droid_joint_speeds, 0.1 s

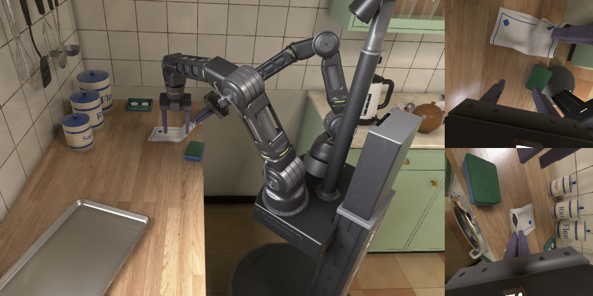R joints -33 24 -8 116 2 3 -111, 568 83 77, 56 48 -67, 52 43 74, 3. L joints -4 16 1 90 -21 76 -35, 513 237 124, 0 0 -100, -71 -70 0, 70. Torso joints 526. Camera -315 967 824, 52 -63 -58, -75 -66 5

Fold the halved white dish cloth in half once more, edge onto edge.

[0.54, -0.04, 0.43, 0.46, -0.20, -0.62, -0.03, 1.00, 0.00, 0.00, 0.00, 0.00, 0.00, 0.00, 0.00, 0.36, 0.000]
